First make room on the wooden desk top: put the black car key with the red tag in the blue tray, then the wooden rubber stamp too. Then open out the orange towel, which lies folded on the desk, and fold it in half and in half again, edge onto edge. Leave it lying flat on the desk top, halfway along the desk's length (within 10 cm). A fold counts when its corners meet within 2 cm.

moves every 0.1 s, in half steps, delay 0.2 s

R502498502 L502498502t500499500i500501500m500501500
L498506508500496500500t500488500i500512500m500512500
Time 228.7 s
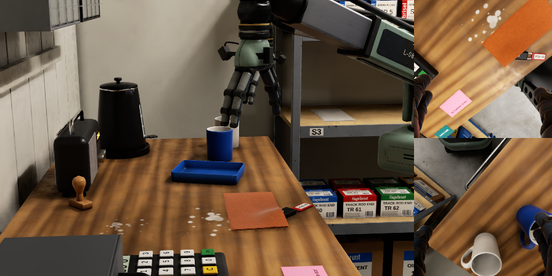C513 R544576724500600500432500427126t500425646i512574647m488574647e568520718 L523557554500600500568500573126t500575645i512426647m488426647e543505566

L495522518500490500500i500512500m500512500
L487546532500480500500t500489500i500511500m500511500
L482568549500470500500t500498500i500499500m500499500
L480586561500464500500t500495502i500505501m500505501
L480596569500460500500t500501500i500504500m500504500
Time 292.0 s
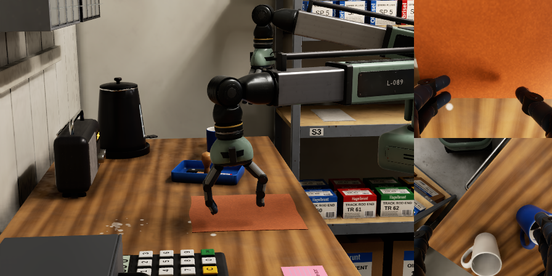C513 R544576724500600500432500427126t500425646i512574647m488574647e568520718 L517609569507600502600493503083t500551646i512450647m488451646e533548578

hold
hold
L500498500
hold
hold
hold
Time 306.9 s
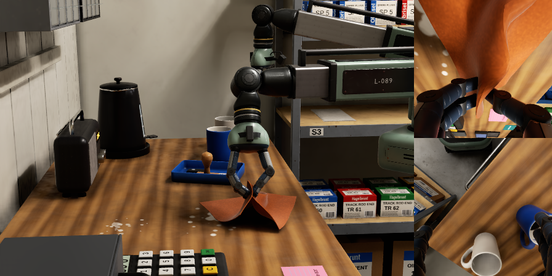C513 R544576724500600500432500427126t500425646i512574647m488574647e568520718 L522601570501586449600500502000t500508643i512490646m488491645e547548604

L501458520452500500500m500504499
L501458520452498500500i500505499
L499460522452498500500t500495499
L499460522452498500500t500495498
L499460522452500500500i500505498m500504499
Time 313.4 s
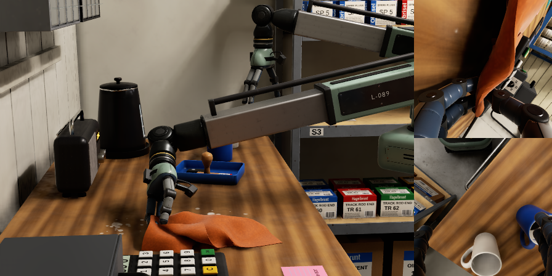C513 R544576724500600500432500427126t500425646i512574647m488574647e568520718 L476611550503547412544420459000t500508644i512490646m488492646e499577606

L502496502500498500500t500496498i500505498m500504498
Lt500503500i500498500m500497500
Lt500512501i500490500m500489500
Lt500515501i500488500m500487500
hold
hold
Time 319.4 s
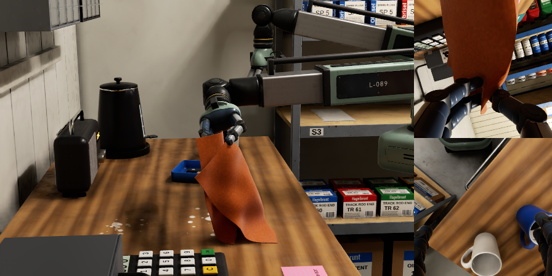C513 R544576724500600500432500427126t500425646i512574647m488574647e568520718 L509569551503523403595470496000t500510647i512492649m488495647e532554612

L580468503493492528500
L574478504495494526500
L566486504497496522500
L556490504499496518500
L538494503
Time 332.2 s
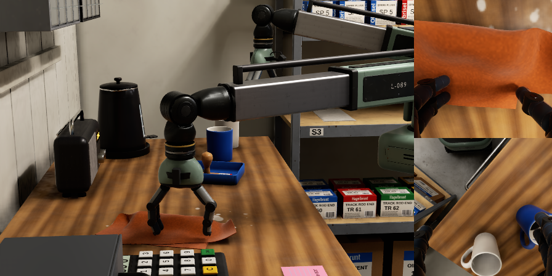C513 R544576724500600500432500427126t500425646i512574647m488574647e568520718 L486615550500600500598500479084t500551646i512450647m488450647e509552560

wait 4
L500496502
hold
hold
L500498502
L500500502
L500502502
L502504502
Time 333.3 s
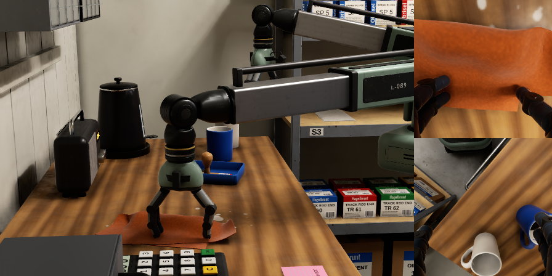C513 R544576724500600500432500427126t500425646i512574647m488574647e568520718 L486616550500600500598500479084t500551646i512450647m488450647e509553561

hold
L502502502
L502502502
L502504502
hold
Lm500501500
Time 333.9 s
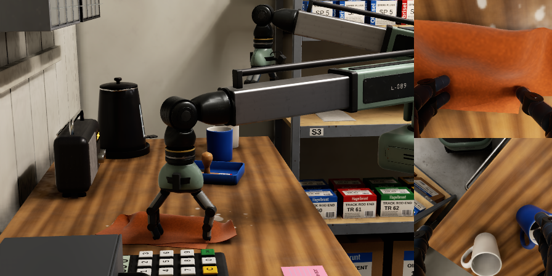C513 R544576724500600500432500427126t500425646i512574647m488574647e568520718 L486617550500600500598500479084t500551646i512450647m488450647e509554561

L500502502500500500500
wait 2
L504502502
L518502507500498500500
L534502515500496500500
L553502520500494500500i500500499
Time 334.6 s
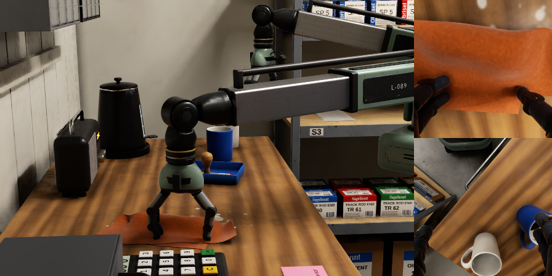C513 R544576724500600500432500427126t500425646i512574647m488574647e568520718 L486617550499600500598501479084t500551646i512450647m488450646e509555561

L563502524500494500500
L569502526500494500500
L571502528500492500500
L571502528500492498500i500500501
L571502528502492498500
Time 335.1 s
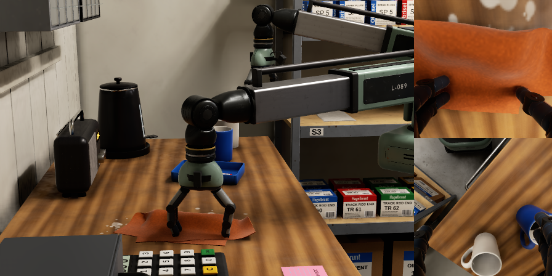C513 R544576724500600500432500427126t500425646i512574647m488574647e568520718 L497617554499600500599501483084t500551646i512450646m488450646e519555565

L569502526502492500500
L569502526m500502501
L571502528500494500500
L571502528500494498500
L571502528500492498500
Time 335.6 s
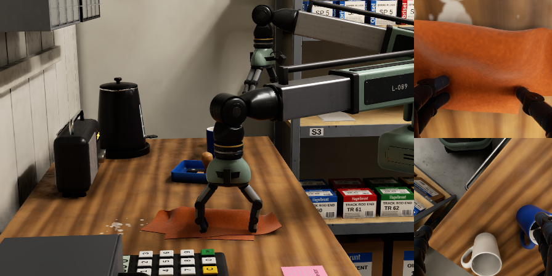C513 R544576724500600500432500427126t500425646i512574647m488574647e568520718 L511617560499600500599501488084t500551646i512450647m488449647e533554570

L569502526500492498500
L571502526500492500500
L569502526500492500500m500503500
L565502524
L555502522502494498500
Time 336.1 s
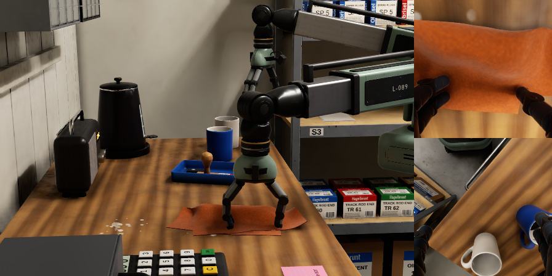C513 R544576724500600500432500427126t500425646i512574647m488574647e568520718 L525617565499600500600501494084t500551646i512450647m488449647e547554576

L536502515
L520502507t500501500
Lt500501499
hold
L502502502
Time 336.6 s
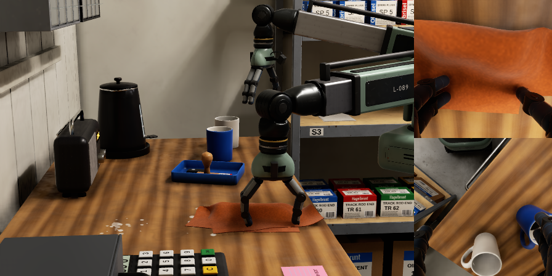C513 R544576724500600500432500427126t500425646i512574647m488574647e568520718 L534617569499600500600501497084t500551646i512450647m488450647e557554579

Lm500502500
L500492502
L502480502t500500501
L502476502
Lm500499500
L502490500
hold
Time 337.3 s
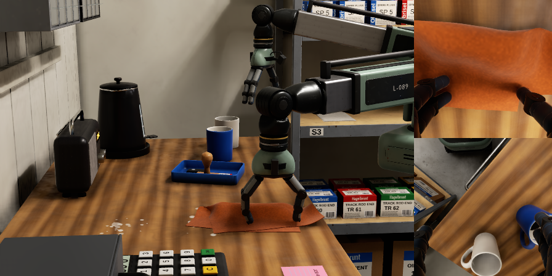C513 R544576724500600500432500427126t500425646i512574647m488574647e568520718 L534615569499600500600501497084t500552645i512450647m488452647e557553579

hold
hold
L500478502t500494500i500505500m500506500
L496458504498502498500t500488500i500511500m500512500
L474446511496508490500i500511500m500512500
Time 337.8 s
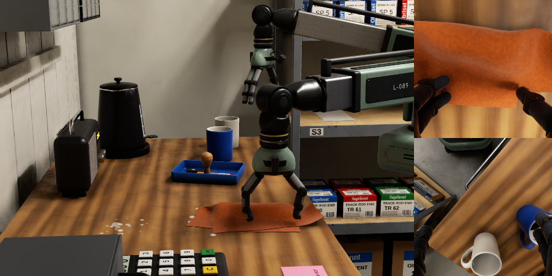C513 R544576724500600500432500427126t500425646i512574647m488574647e568520718 L534614568500600500600500497084t500551646i512450647m488451647e557552579

L449448520495514478500t500492500i500511500m500512500
L425462526493520468500t500496500i500512500m500512500
L411476531493524464500t500489500i500511500m500505500
L407486533491526462500i500505500m500505500
L407490533493526460500t500495500i500504500m500503500
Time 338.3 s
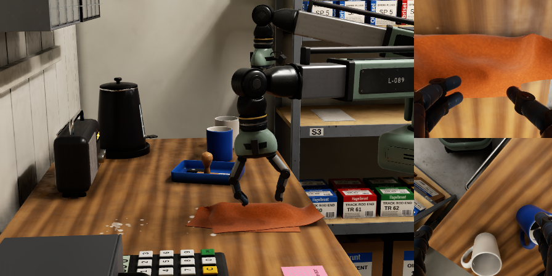C513 R544576724500600500432500427126t500425646i512574647m488574647e568520718 L526605571512599497599488489054t500539646i512466647m488468647e545545582

L409490533491526460500t500499500m500502500
L411492533493524462500t500496499i500506499m500504499
L419504531493522468500t500497499i500502499m500502499
L433518526493518474500t500499500i500499500m500501500
L459534517495512484500i500498500
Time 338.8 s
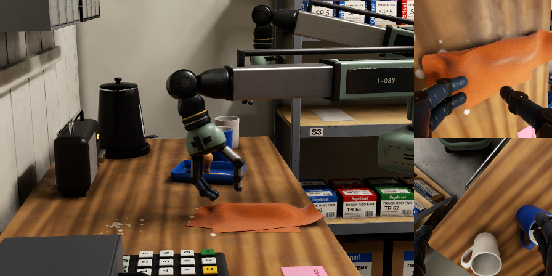C513 R544576724500600500432500427126t500425646i512574647m488574647e568520718 L507603578538591487587460472039t500529645i512473647m488472646e511547590

L480538509498506490500
L496528504
hold
L502502502
hold
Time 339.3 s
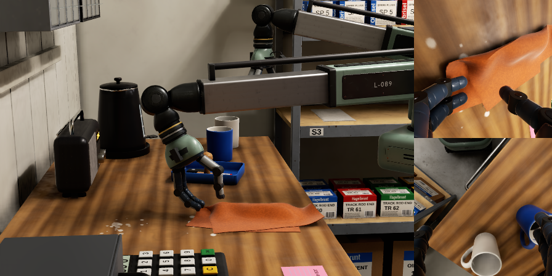C513 R544576724500600500432500427126t500425646i512574647m488574647e568520718 L500609580547587482580450468040t500530645i512472646m488472646e496555596

hold
L500506500
L500514500
L502520500
L502520502
hold
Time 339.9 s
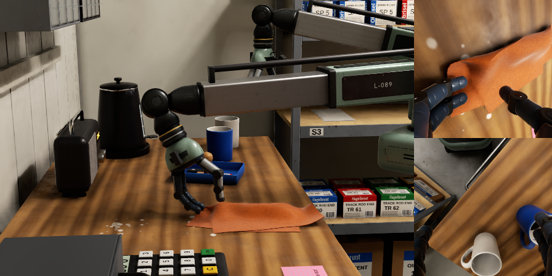C513 R544576724500600500432500427126t500425646i512574647m488574647e568520718 L500611580546587482580450468040t500530646i512472646m488472646e496556596

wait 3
L502498500
L502500500
hold
hold
L500500502
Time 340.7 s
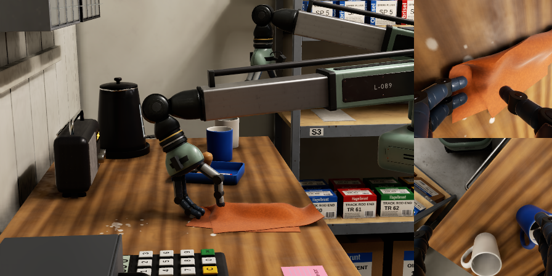C513 R544576724500600500432500427126t500425646i512574647m488574647e568520718 L500614580546587482581450468040t500530645i512472646m488472646e496559596

hold
hold
Lm500499500
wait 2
L502500500
hold
Li500499501
hold
Lm500498501
hold
L502500502
hold
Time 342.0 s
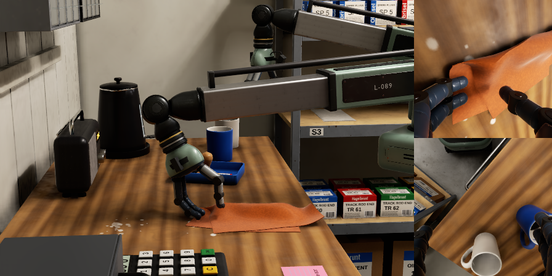C513 R544576724500600500432500427126t500425646i512574647m488574647e568520718 L500614580546587482581450468040t500530646i512473647m488473647e496559596

hold
L512500500i500498500
L532500499
L556500498500502498500m500497500
L576500500i500498500
L588500499
L594500499500502500500m500497501
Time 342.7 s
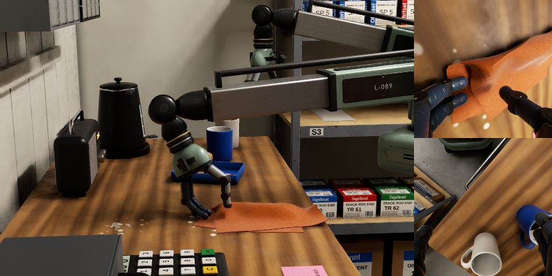C513 R544576724500600500432500427126t500425646i512574647m488574647e568520718 L505614580546587481580450467040t500530646i512472646m488472646e500559596

L596500499i500498501
L596500497500504500500
L596500497m500498501
L596502497
L596502497498502498500
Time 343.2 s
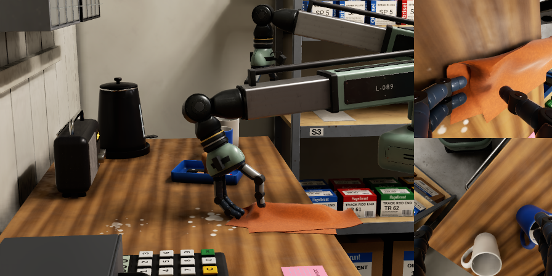C513 R544576724500600500432500427126t500425646i512574647m488574647e568520718 L524614580545587481580451466041t500530646i512472647m488471647e519559596

L596500499
L596500499500504498500
L596502497500506498500
L594502497500508498500
L594502497500508498500
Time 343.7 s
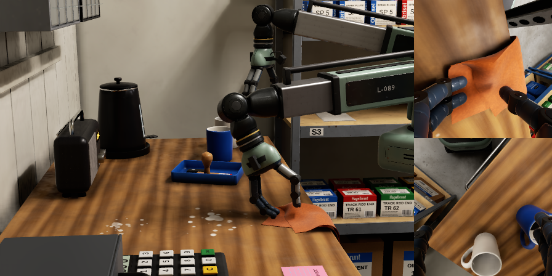C513 R544576724500600500432500427126t500425646i512574647m488574647e568520718 L543614579545587480579451464041t500530646i512472647m488472647e539558597

L588500497500508498500
L578500498
L558502498498504498500
L534502499
hold
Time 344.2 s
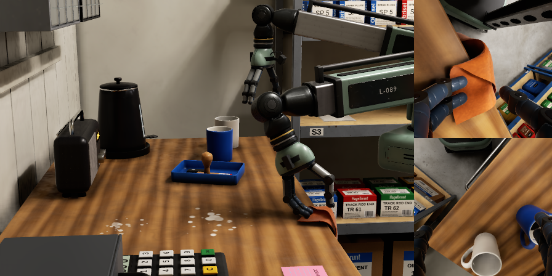C513 R544576724500600500432500427126t500425646i512574647m488574647e568520718 L561614578544587478577451460040t500530646i512472647m488472647e557558598

hold
hold
Li500498500
hold
hold
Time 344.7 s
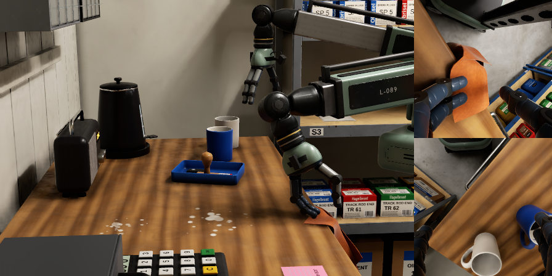C513 R544576724500600500432500427126t500425646i512574647m488574647e568520718 L564614578544587477577450460040t500530646i512472647m488472647e561558599

hold
hold
hold
hold
hold
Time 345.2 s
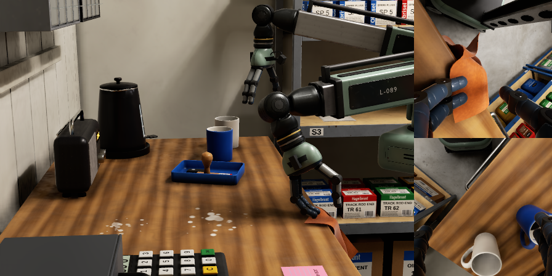C513 R544576724500600500432500427126t500425646i512574647m488574647e568520718 L564614578544587477577450460040t500530646i512472646m488472647e561558599

hold
hold
Li500498501m500497501
hold
hold
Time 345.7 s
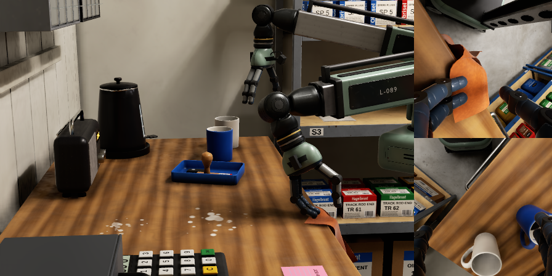C513 R544576724500600500432500427126t500425646i512574647m488574647e568520718 L564614578544587477577450460040t500530646i512472646m488472647e561558599

hold
hold
Lm500496501
hold
hold
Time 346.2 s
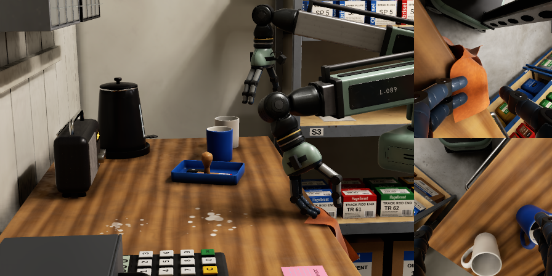C513 R544576724500600500432500427126t500425646i512574647m488574647e568520718 L564614578544587477577450460040t500530646i512472647m488472647e561558599

hold
hold
hold
Lm500496500
hold
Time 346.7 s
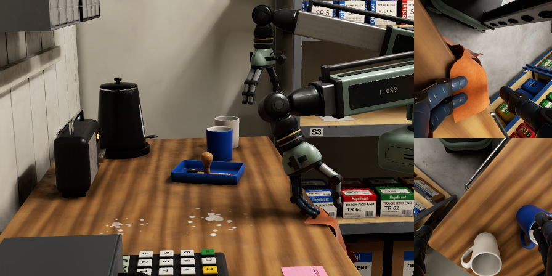C513 R544576724500600500432500427126t500425646i512574647m488574647e568520718 L564614578544587477577450460040t500530646i512472647m488472647e561558599

hold
hold
Lm500496501
hold
hold
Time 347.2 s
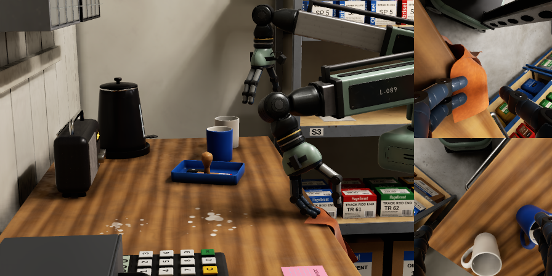C513 R544576724500600500432500427126t500425646i512574647m488574647e568520718 L564614578544587477577450460040t500530646i512472647m488472646e561558599

hold
hold
hold
hold
Li500497501m500497502
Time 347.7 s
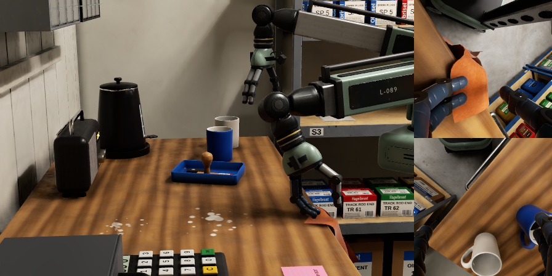C513 R544576724500600500432500427126t500425646i512574647m488574647e568520718 L564614578544587477577450460040t500530646i512472647m488472646e561558599

hold
hold
Li500497500
Lm500496501
hold
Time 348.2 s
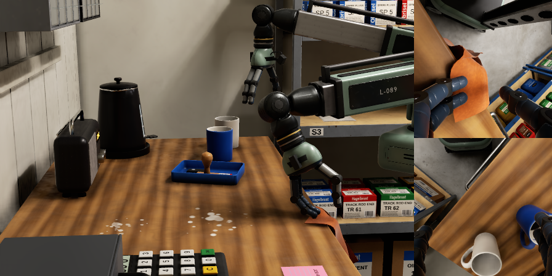C513 R544576724500600500432500427126t500425646i512574647m488574647e568520718 L564614578544587477577450460040t500530646i512472647m488472647e561558599

hold
hold
hold
hold
Lm500495500
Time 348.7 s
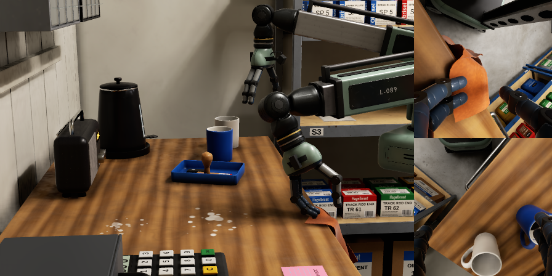C513 R544576724500600500432500427126t500425646i512574647m488574647e568520718 L564614578544587477577450460040t500530646i512472646m488473647e561558599

hold
hold
hold
Li500498501
hold
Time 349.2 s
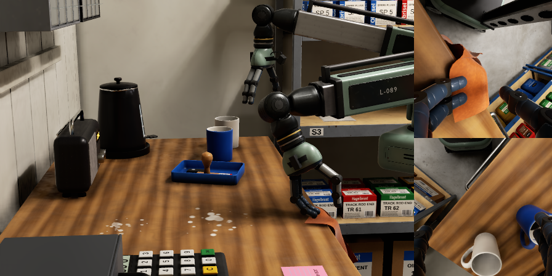C513 R544576724500600500432500427126t500425646i512574647m488574647e568520718 L564614578544587477577450460041t500530646i512472646m488472646e561558599

hold
hold
hold
hold
hold
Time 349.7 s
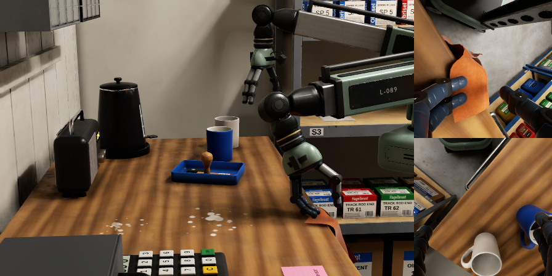C513 R544576724500600500432500427126t500425646i512574647m488574647e568520718 L564614578544587477577450460041t500530646i512472646m488472646e561558599

Lm500496501
hold
L502500500500504498500
L500500500498508496500
L498500500494516492500m500496502
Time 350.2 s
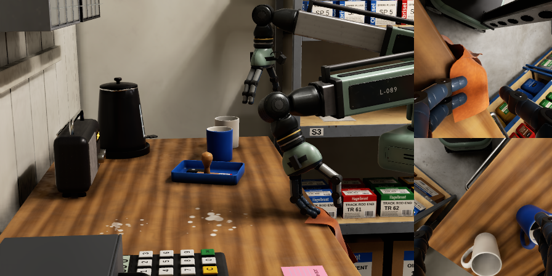C513 R544576724500600500432500427126t500425646i512574647m488574647e568520718 L564614578544587477577450460041t500530646i512472646m488472646e561558599

L496502502490522488500i500498501
L494502502488528486500
L494500502486532484500
L494500500486536484500
L494500500485536482500m500494501
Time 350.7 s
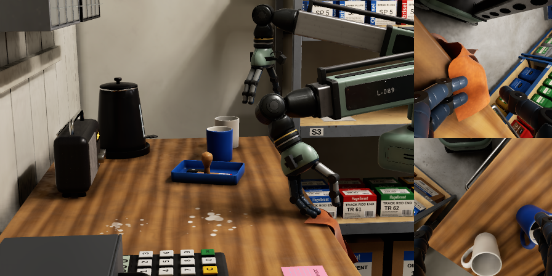C513 R544576724500600500432500427126t500425646i512574647m488574647e568520718 L563614578545582466568443453040t500530646i512473647m488473647e560560603

L494502500486536484500
L494502502486534484500m500494500
L494500500488528486500i500496501
L496500500492522488500
L498502500494514492500
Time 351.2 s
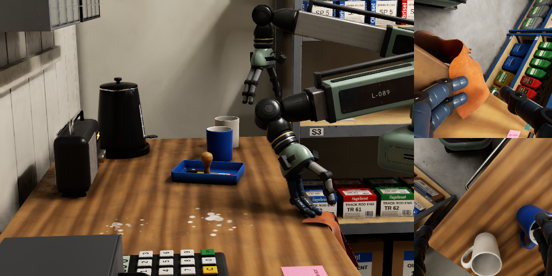C513 R544576724500600500432500427126t500425646i512574647m488574647e568520718 L562613578543573447547432444039t500530646i512473647m488473647e560563611

Lm500494501
hold
Li500495500m500493501
hold
hold
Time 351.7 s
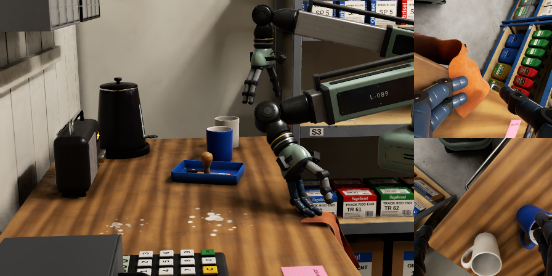C513 R544576724500600500432500427126t500425646i512574647m488574647e568520718 L561613578542570442540428443040t500530646i512473647m488473646e560565615

Li500495501
hold
Li500494501
Lm500492501
hold
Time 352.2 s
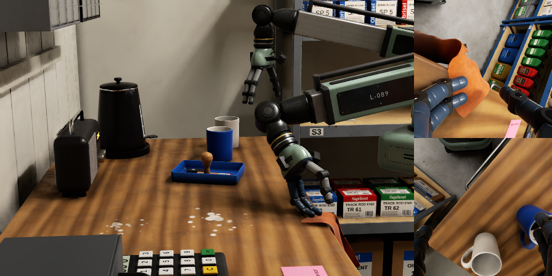C513 R544576724500600500432500427126t500425646i512574647m488574647e568520718 L561613578542570441540428443040t500530646i512473646m488473646e560565615

hold
hold
Lm500492502
Li500494502
hold
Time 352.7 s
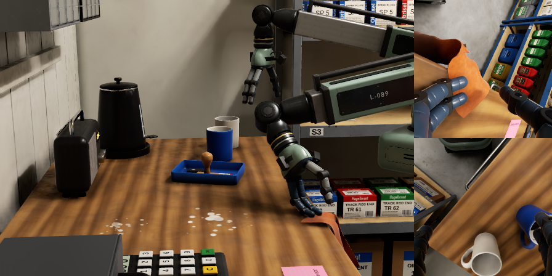C513 R544576724500600500432500427126t500425646i512574647m488574647e568520718 L561613578542570441540428443040t500530646i512473646m488472646e560565615

hold
hold
hold
Li500493501
hold
